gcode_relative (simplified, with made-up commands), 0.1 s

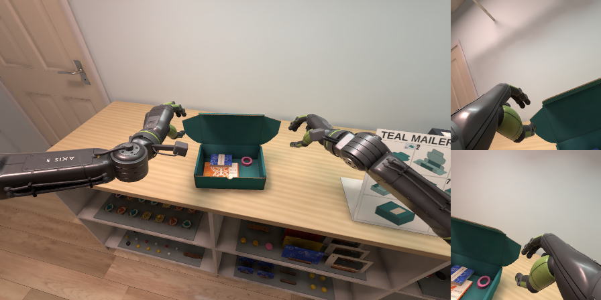R 608 -218 1071, 48 40 -78, 87 -14 47, 40, tips 15 20 124, 24 74 125, 6 75 125, -10 40 66, -21 39 59. L 602 131 1122, 71 -28 -65, -69 -8 -72, 39, tips 14 -20 124, 24 -74 125, 6 -75 125, -10 -40 66, -22 -39 59. Base. Head 0 41. Camera 108 -1 1453, 75 0 -66, 0 -100 0

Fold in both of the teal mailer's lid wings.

T1 G91 G1 X13.5 Y1.4 Z3.8 A0.0 B0.0 C0.0 S39.8
T2 G91 G1 X0.7 Y9.7 Z0.0 A-1.1 B1.5 C-0.9 S39.2
